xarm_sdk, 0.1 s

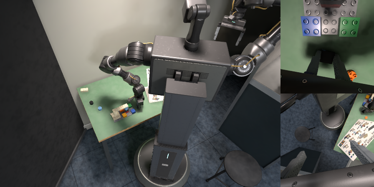R 266 -217 1426, -21 6 -98, 30 95 0, 110. L 223 274 754, 0 0 -100, 89 46 0, 31. Base. Camera -716 118 2022, 64 10 -76, 16 -99 1
right.set_servo_cartesian([265.9, -216.6, 1426.1, -179.9, -12.6, 162.6])
right.set_gripper_position(850)
left.set_servo_cartesian([223.4, 273.9, 753.9, 179.8, 0.0, 117.3])
left.set_gripper_position(239)
base.move(0.0, 0.0, 0.0)

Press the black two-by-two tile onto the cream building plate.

left.set_servo_cartesian([223.3, 274.1, 753.8, 179.8, 0.0, 117.4])
left.set_gripper_position(1)
